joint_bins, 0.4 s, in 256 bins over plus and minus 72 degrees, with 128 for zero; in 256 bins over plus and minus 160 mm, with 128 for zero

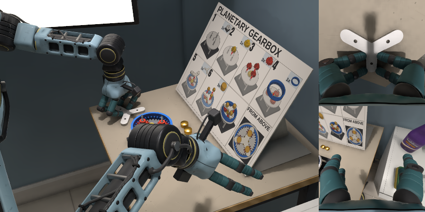R joints -16 49 -6 129 26 -54 115, 473 -263 162, 72 15 -68, 21 -98 0, 112, tips 19 -74 127, 19 75 127, -19 74 127, -19 -74 127. L joints 23 36 -47 91 42 -83 59, 431 216 -8, 0 0 -100, -93 -38 0, 18, tips 19 16 109, 19 -18 109, -19 -17 109, -19 15 109. Torso joints 768. Base. Camera 116 -762 763, 33 73 -59, 89 -46 -7

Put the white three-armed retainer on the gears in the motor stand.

127 128 128 128 128 128 128 255 128 128 128 128 128 128 128 128 128 128 128 128 130 132 128 136 132 122 131 5 128 128 128 128 127 128 128 128 128 128 128 128 129 128 128 128
